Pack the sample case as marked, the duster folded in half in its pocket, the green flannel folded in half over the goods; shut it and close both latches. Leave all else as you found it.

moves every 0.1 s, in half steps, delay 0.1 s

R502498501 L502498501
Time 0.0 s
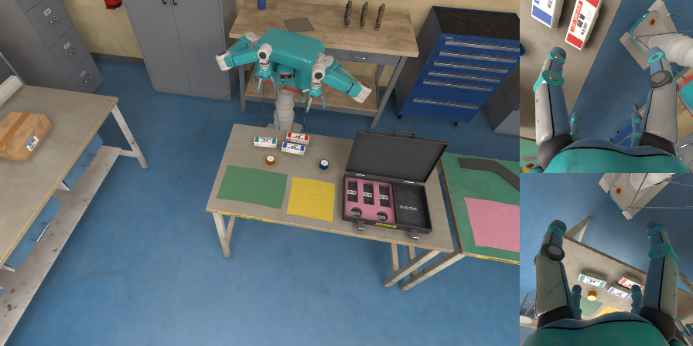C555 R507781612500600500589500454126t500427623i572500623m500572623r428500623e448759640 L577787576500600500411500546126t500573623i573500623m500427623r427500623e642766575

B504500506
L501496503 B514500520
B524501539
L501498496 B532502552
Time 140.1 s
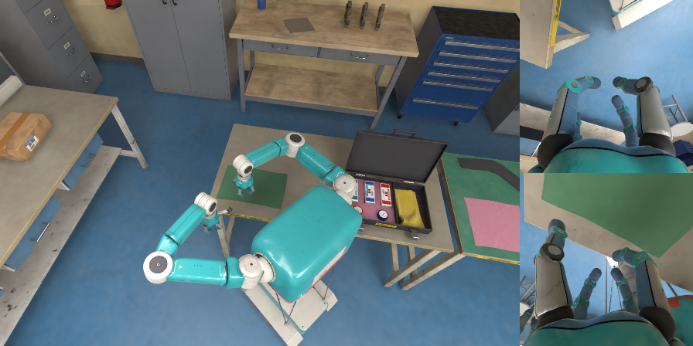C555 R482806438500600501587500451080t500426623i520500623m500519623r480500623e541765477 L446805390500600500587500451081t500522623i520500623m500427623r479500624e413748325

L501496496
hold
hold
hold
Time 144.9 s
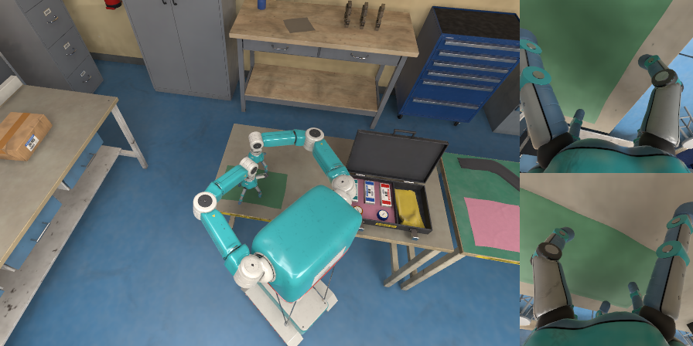C555 R495825488500600500585501448105t500441623i595500610m500560623r404500609e568774492 L487826448500600500585500448106t500559623i596500608m500440623r405500610e444762390

R503540499t500505500m500489500e503514499 L506538499t500495500m500513500
R501540498t500504500m500489500 L504536501t500496500m500512500
R501532498t500505500m500489500 L501530498t500495500m500512500
R503522499t500507500m500489500 L501522498t500493500m500512500
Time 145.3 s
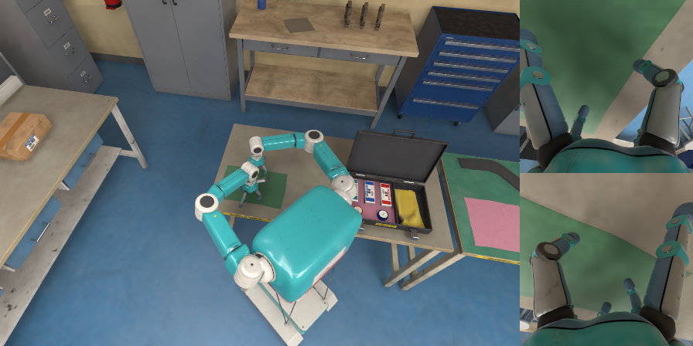C555 R496834488500600500585500447087t500447623i595500610m500547623r404500609e568778492 L488834448499600500585500447086t500553623i596500608m500453623r405500610e445767391

R503518499500500500500t500508500m500488500 L501518498t500492500m500512500
R503518499t500508500m500488500 L500518500t500492500m500512500
R501516498t500508500m500488500 L500516500t500492500m500512500
R500512500t500508500m500487500 L501514498t500490500m500512500
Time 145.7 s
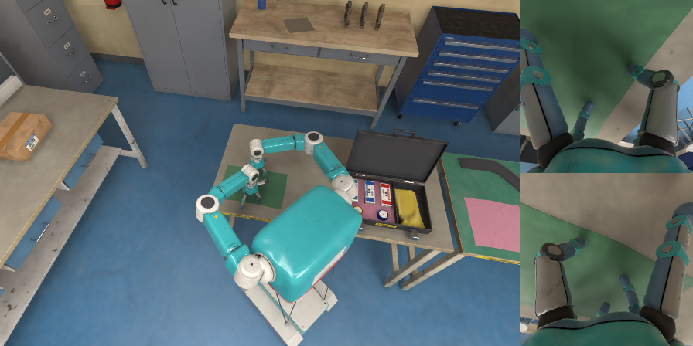C555 R496839488500600500585500447064t500456624i595500610m500534624r404500609e568780492 L487838448499600500585500447063t500544623i596500608m500467623r405500610e445769392

R500506500t500512500m500494500 L502506497t500488500m500505500
Rt500512500m500494500 L502502497t500488500m500505500
Rt500513500 Lt500488500
Rt500506498i501500499m500489497 Lt500494498i499500501m500511497r499500499
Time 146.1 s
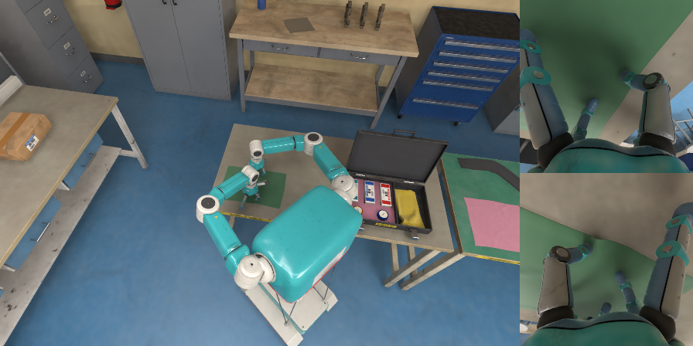C555 R496839488500600500585500447046t500468624i595500610m500527623r404500609e568781492 L488839448500600500585500447045t500532623i596500608m500473623r405500610e445770392

Rt500517493i499500501m500472488r504500504 Lt500484493i496500503m500527487r501500501
Rt500524487i496500503m500462476r505500504 Lt500476487i495500504m500538476r504500503
Rt500519491i494500505m500473484r505500504 Lt500481491i495500504m500527483r506500505
Rt500515493i494500505m500481488r505500504 Lt500486493i495500504m500518488r506500505
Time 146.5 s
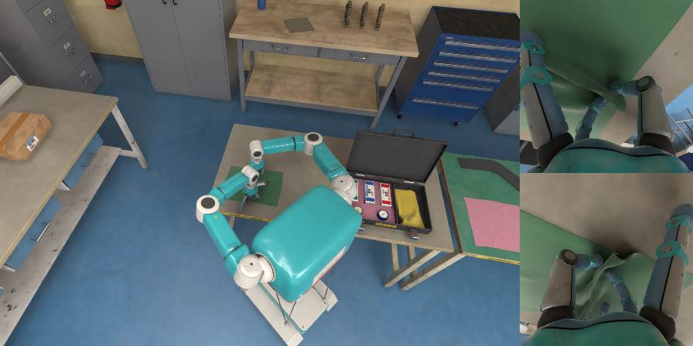C555 R496840488500600500585500447000t500488616i592500613m500500611r408500612e568781492 L488840448500600500585500447000t500513616i592500612m500501611r408500613e445770392

Rt500513493i495500504m500485491r505500504 Lt500488494i495500504m500514492r505500504
Rt500515492i495500503m500483489r506500504 Lt500486493i494500504m500516490r505500503
Rt500519489m500480486r506500504 Lt500482490i494500504m500519487
R501496498t500521487i498500501m500479484r506500504 Lt500479488i494500504m500520485r502500501
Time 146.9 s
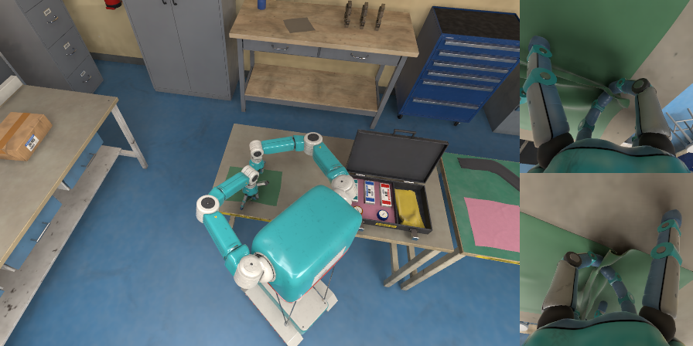C555 R496840488500600500585500447000t500487620i585500617m500498613r414500617e568781492 L488840448499600500585500447000t500514619i586500616m500502613r415500617e445770392

Rt500523486i495500503m500478482r506500503 Lt500478487i494500503m500522484r505500503
Rt500525484i494500503m500476480r505500503 Lt500476485i494500503m500523481r506500503
Rm500476479 Lt500475483i494500503m500524479
R503496499t500526482i496500502m500475477r504500502 L500498500t500473482i495500503m500525477r504500502
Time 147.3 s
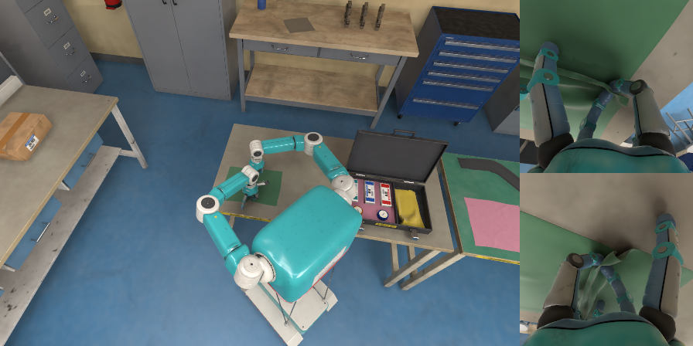C555 R496839488500600500585500447000t500487622i580500620m500497617r420500620e568781492 L488839448499600500585500447000t500514622i579500620m500503616r420500620e445770392

Rt500527480i496500502m500474475r502500501 L500498500i496500502m500526476r504500502
R501496498i496500502 Lt500473481m500526475
R501496498m500473474r502500500 L501496498t500473480m500527474r503500501
Lm500527473
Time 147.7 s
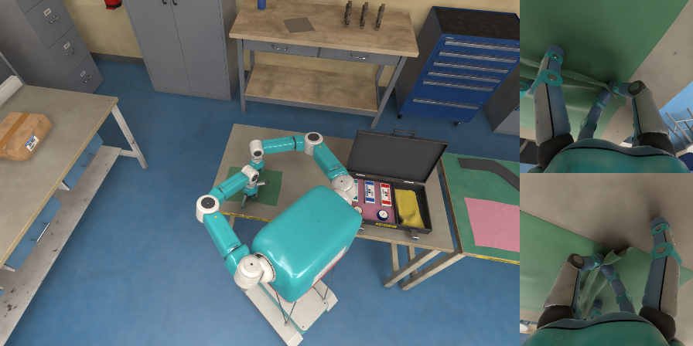C555 R496839488500600500585500447000t500487623i576500622m500498618r422500621e568780492 L488839448499600500585500447000t500513623i575500622m500502618r424500622e445770392

Rm500473473r502500501 Lt500473479
hold
hold
hold
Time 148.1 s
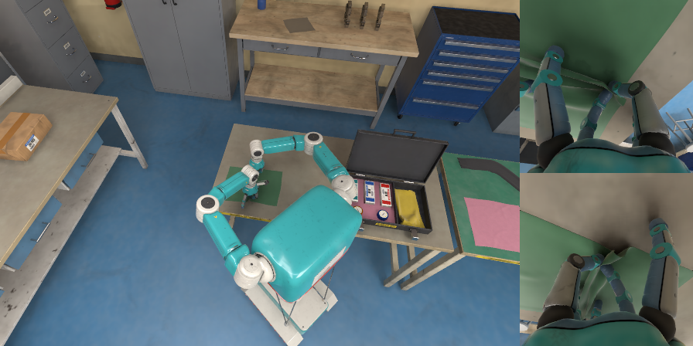C555 R496839488500600500585500447000t500487623i575500622m500497618r424500622e568780492 L488839448499600500585500447000t500513623i575500622m500502618r425500622e445770392

R500496500 L501496498
R501488498 L501490498
R501478498 L501478498
R501462498 L501462498
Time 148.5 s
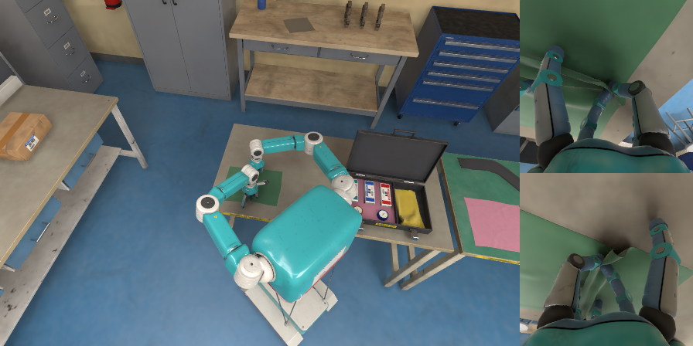C555 R496837488500600500585500447000t500487623i575500622m500497618r424500622e568779492 L488837448499600500585500447000t500513623i575500622m500502618r425500622e445768391

R501450498 L499450497
R501450498 L499448497
R502458497 L501456498
R503474499 L501474498
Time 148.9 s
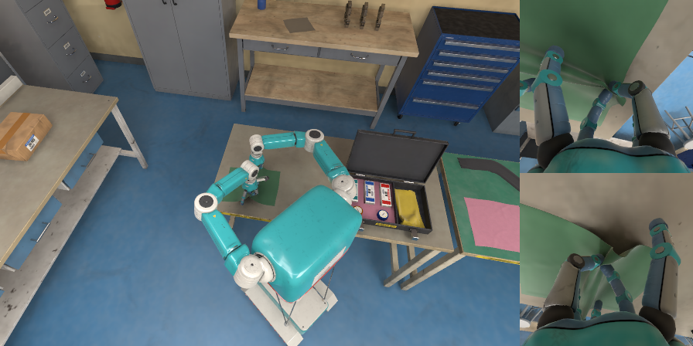C555 R496827488500600500585500447000t500487623i575500622m500497618r424500622e569775493 L487827448499600500585500447000t500513623i575500622m500502618r425500622e444763391

hold
hold
hold
hold
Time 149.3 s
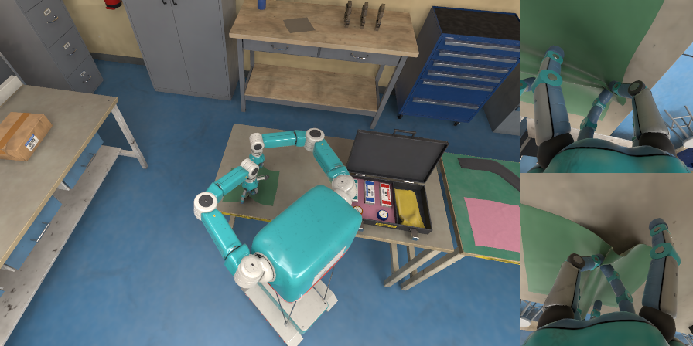C555 R496826488500600500585500447000t500487623i575500622m500497618r424500622e569774493 L487826448499600500585500447000t500513623i575500622m500502618r425500622e444762391

R501474498 L501474498
R501450498500502500500 L500450500500502500500
R502430497500504500500 L497430501500504500500
R505418496500504500500 L496418499500504500500
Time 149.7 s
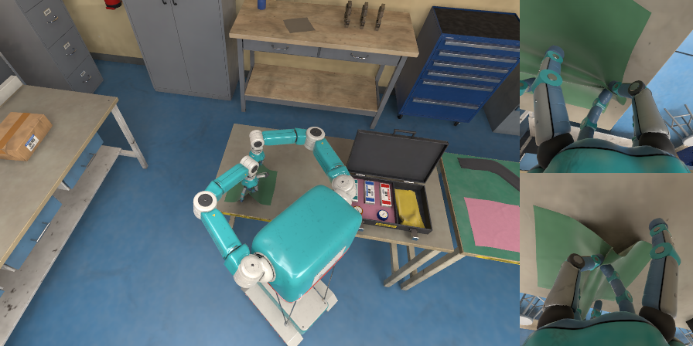C555 R496817488500600500584500446000t500487623i575500622m500497618r424500622e568770493 L487817448500600500584500446000t500513623i575500622m500502618r425500622e444758390

R504410498500504500500 L496410499500504500500e502448489
R501408498500504500500 L494410501500504500500
R493414503500506500500e486452493 L487416505502506501500
R485422507501510503500e484456489 L476426510502508504500
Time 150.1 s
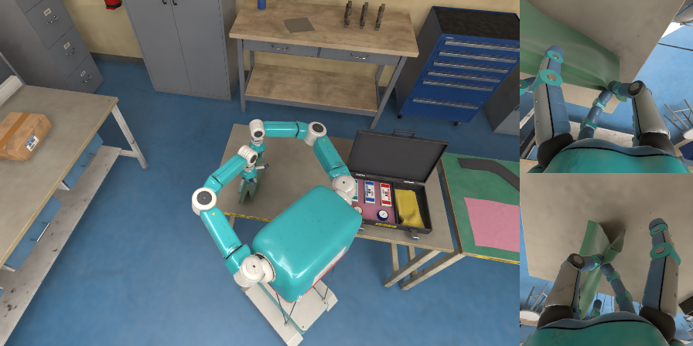C555 R496800488500600500583500444000t500487623i575500622m500497618r424500622e568763492 L486801448500600500582500443000t500513623i575500622m500502618r425500622e445749389

R488442507506516509500e499468494 L468444515503516509500
R495458507510524514500 L464462517507524515500
R495466507510528517500 L458468519509528518500
R491466503511528520500 L450468519511530520500
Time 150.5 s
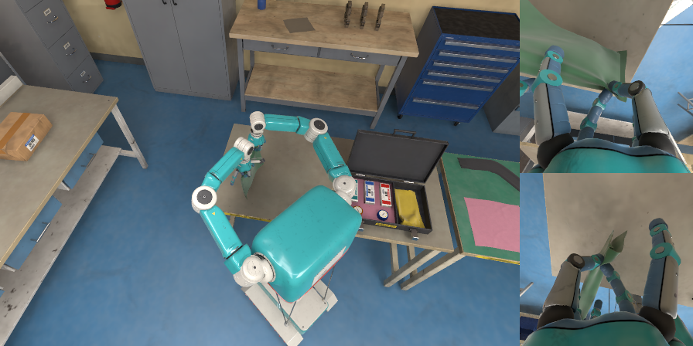C555 R493788490491599506571511430000t500487623i575500622m500497618r424500622e568755491 L477789453490599506571511431000t500513623i575500622m500502618r425500622e446742387

R487472505511528520500 L449472521512528518500
R482476509509528518500 L450474524512528518500
R481478506510528517500 L449474525509528518500
R482478502509526516500 L451476525509526518500
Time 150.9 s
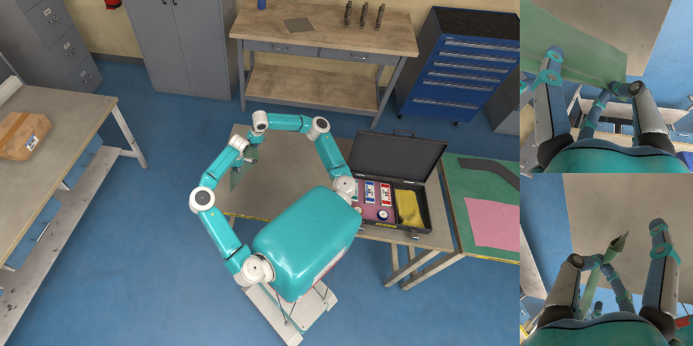C555 R489783492479596517552526419000t500487623i575500622m500497617r424500622e569753491 L465783458479596517552526418000t500513623i575500622m500502618r425500622e444740384

R484482501507520512500 L462482520508520513500
R489488502506514509500 L474488514506514509500
R494494501504508505500 L487492508
hold
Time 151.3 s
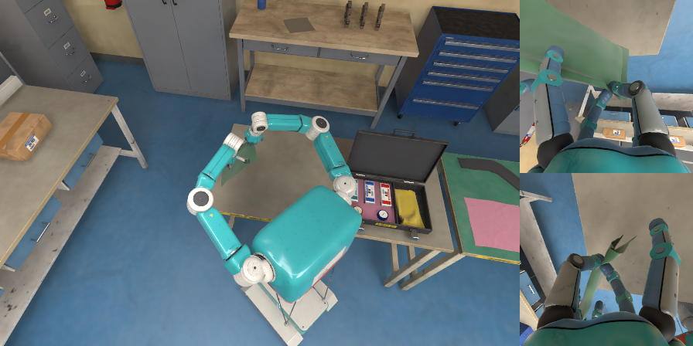C555 R486781493475594523540532414000t500487623i575500622m500497617r424500622e568752491 L458781462475594524541532415000t500513623i575500622m500502618r425500622e443739383

hold
hold
hold
hold
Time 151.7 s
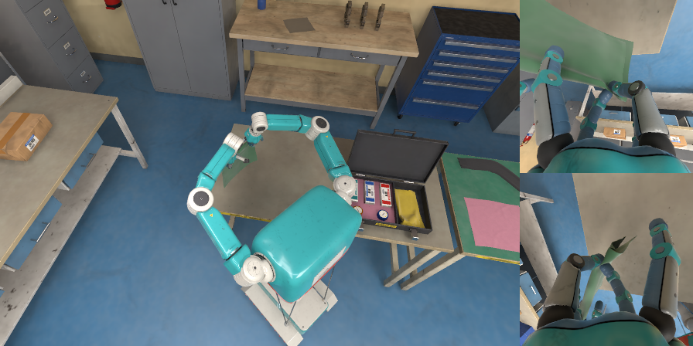C555 R486781493475594524540532414000t500487623i575500622m500497617r424500622e568752491 L458781462475594524541533415000t500513623i575500622m500502618r425500622e443739383

hold
B495500497
B487500491
B478500486
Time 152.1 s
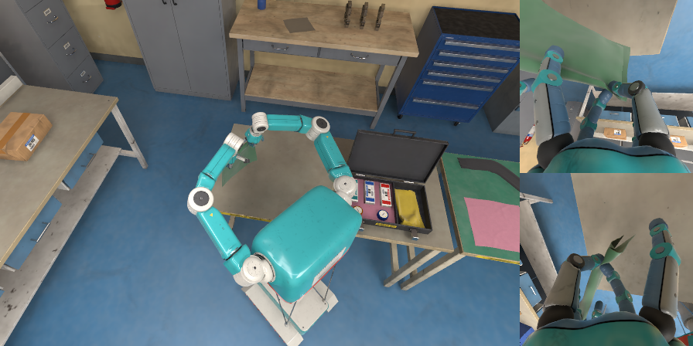C555 R488781493476594523540532414000t500487623i575500622m500497617r424500622e569752490 L459781462475594524540532414000t500513623i575500622m500502618r425500622e444739383

L505494493 B470500480
R505496496 L502496497 B462499474
B454499467
B447499459
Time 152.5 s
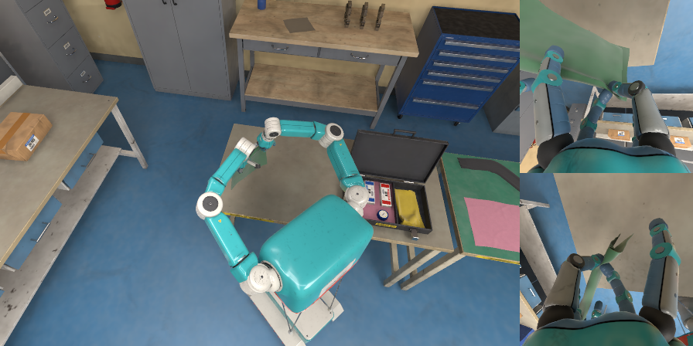C555 R504781484477594525535532412000t500487623i575500622m500497617r424500622e583752478 L474781455476594525536532412000t500513623i575500622m500502618r425500622e453739378

R505494496 L505496496 B442499454
L502496497 B438498448
L501498498500502500500 B434499441
B432499434
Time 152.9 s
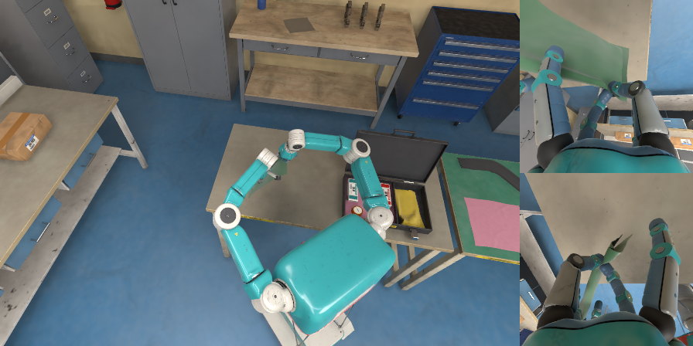C555 R535781463480594527525532409000t500487623i575500622m500497617r424500622e616752447 L502781438479594528525532409000t500513623i575500622m500502618r425500622e474739363

L504496498 B431499432
R500498500 B431499429
R502498501 B433499428
B435499429
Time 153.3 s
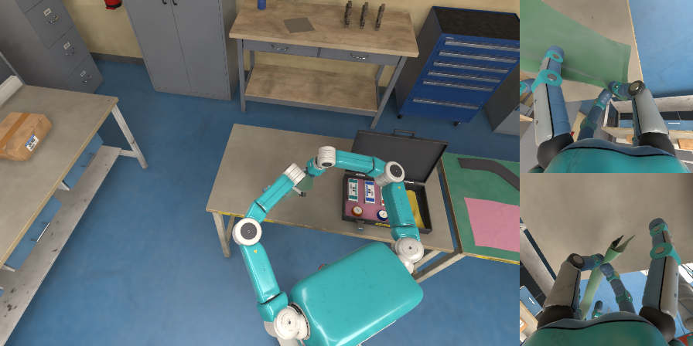C555 R566781441483594530513532406000t500487623i575500622m500497617r424500622e643752415 L530781420483594530513532406000t500513623i575500622m500502618r425500622e492739349

B439498433
B444497436
B451496439
B458496444
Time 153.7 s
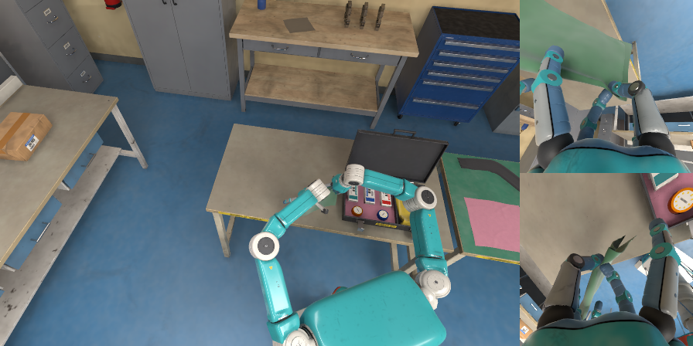C555 R589781420486594532503532405000t500487623i575500622m500497617r424500622e663752386 L550781403486594532503533406000t500513623i575500622m500502618r425500622e505739337

R499498502 B466495450
R498496499 B474494456
B483493462
L498496499 B493492469
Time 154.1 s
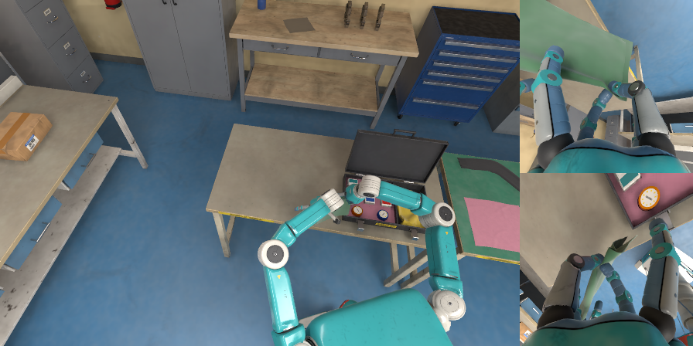C555 R601780411489594533497532405000t500487623i575500622m500497617r424500622e672752372 L561781396489594533497533406000t500513623i575500622m500502618r425500622e512739334

L499498502 B504491473
R498500503 B515490474
B527489476
B536488473
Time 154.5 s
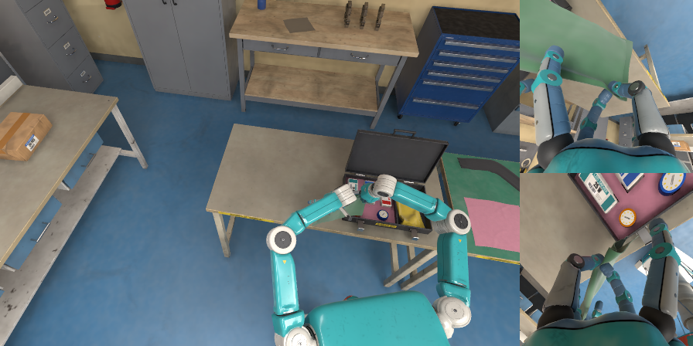C555 R617780416493594534484532407000t500487623i575500622m500497617r424500622e683752368 L576781407493594534484533407000t500513623i575500622m500502618r425500622e519739352

B543487462
B549486455
B553484452
B554482450
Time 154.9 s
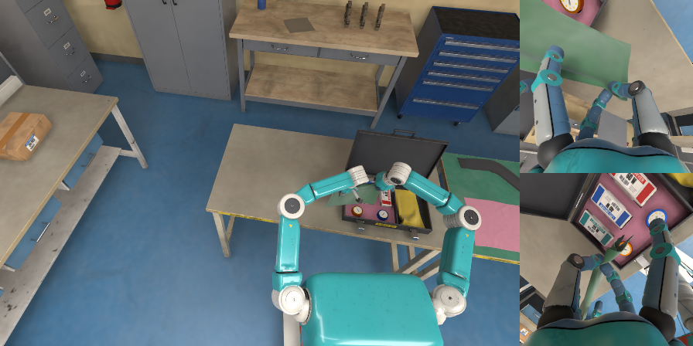C555 R638781430499594534469532410000t500487623i575500622m500496617r424500622e693752371 L596781428499594535469533411000t500513623i575500622m500502618r425500622e528739378

R502498501 L502498501 B553480451
B550478456
B545476465
B537475475
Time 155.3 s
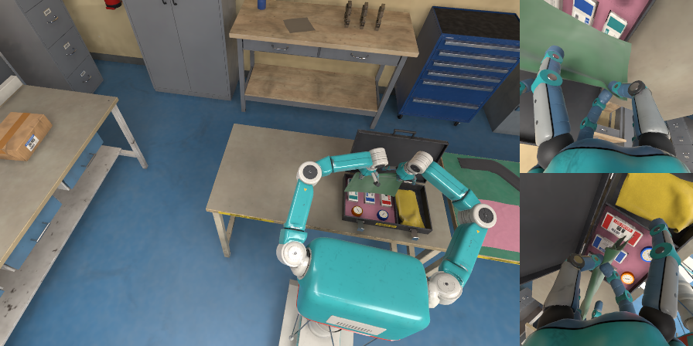C555 R670781444506594533450532420000t500487623i575500622m500496617r424500622e712752373 L628781451506594534449532420000t500513623i575500622m500502618r425500622e554739421

B528473486
L496492492 B519472499
hold
R495496497
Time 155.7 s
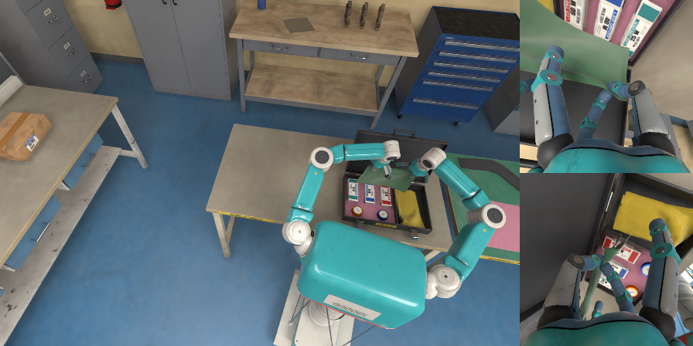C555 R678781449507594533446532422000t500487623i575500622m500496617r424500622e716752377 L637781458508594534446532422000t500513623i575500622m500502618r425500622e560739431

hold
Lm500528471
R508500498
hold
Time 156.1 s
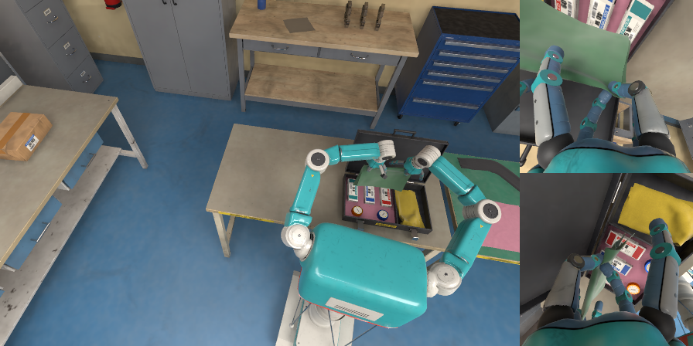C555 R676781449507594533447532422000t500487623i575500622m500496617r424500622e715752378 L635781458508594534447532422000t500513622i575500622m500502618r425500622e558739430

hold
hold
hold
L498498499
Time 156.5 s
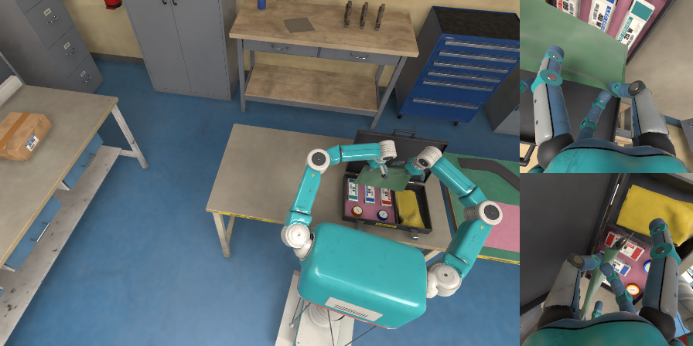C555 R676781448508594533447532422000t500487623i575500622m500496617r424500622e715752377 L635781457508594534446532422000t500513622i575500622m500502618r425500622e559739430

B500500500
hold
hold
R495498504 L495496504
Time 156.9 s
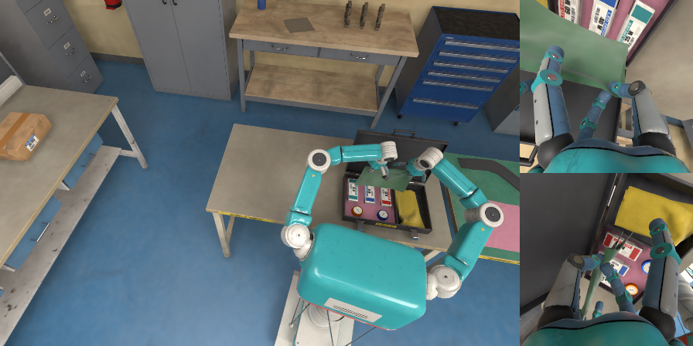C555 R677780447508594533446532422000t500487623i575500622m500496617r424500622e715752375 L636781456508594534446533423000t500513622i575500622m500502618r425500622e560739430

R494500505500498500500 L494500505500498500500
L495496497
R502494494 L500494493
R503496495500502500500 L504496498500502500500
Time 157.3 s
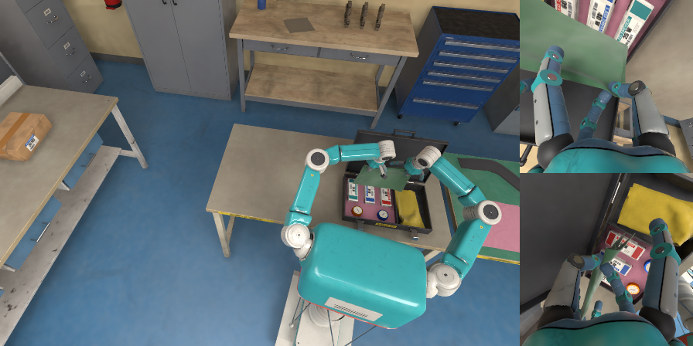C555 R675781448507594534447532421000t500487623i575500622m500496617r424500622e715752377 L634781457508594534447533422000t500513622i575500622m500502618r425500622e559739430

R504498498 L504498501
hold
hold
hold
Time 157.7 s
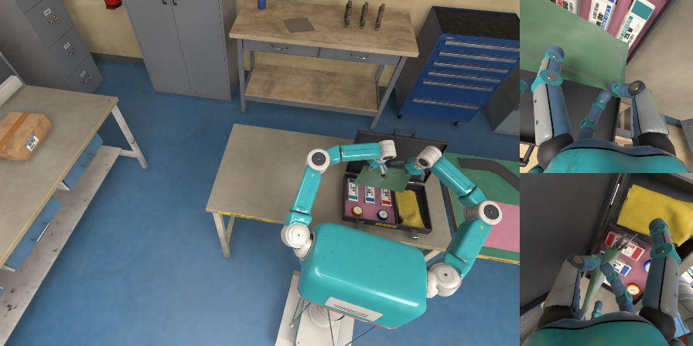C555 R676781448508594533447532422000t500487623i575500622m500496617r424500622e715752377 L635781458508594534446533422000t500513622i575500622m500502618r425500622e559739430

L499498497
hold
hold
hold
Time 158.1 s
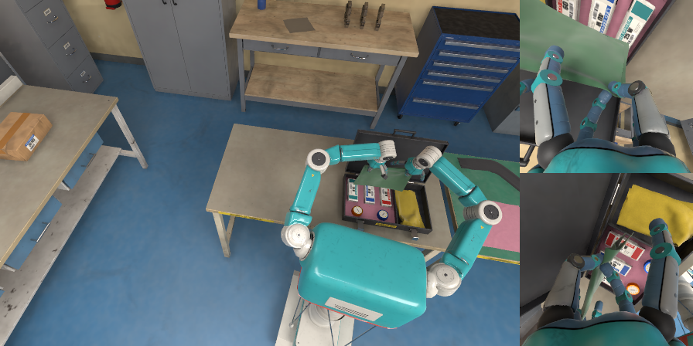C555 R676781449508594533447532422000t500487623i575500622m500496617r424500622e715752377 L635781457508594534446533422000t500513622i575500622m500502618r425500622e559739430

hold
hold
hold
hold
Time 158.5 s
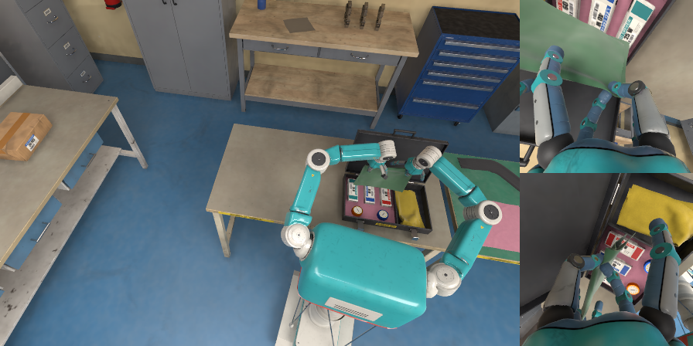C555 R676781449508594533447532422000t500487623i575500622m500496617r424500622e715752377 L635781457508594534446533422000t500513622i575500622m500502618r425500622e559739430

R491502516 L492502519
R483508535 L485512536
R481522538 L480528537
R485534526 L481542524
